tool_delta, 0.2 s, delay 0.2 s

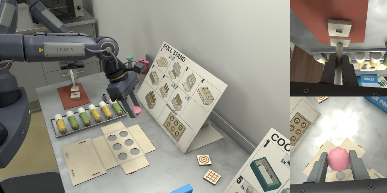R -35 517 651, 38 91 -15, -37 0 -93, 36. L -347 648 1036, 13 69 -71, 98 -1 18, 11. Base. Camera 1610, 0 58 82, 100 1 0

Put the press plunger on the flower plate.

R500500500500500500496 L505496510500494498490 B500500500
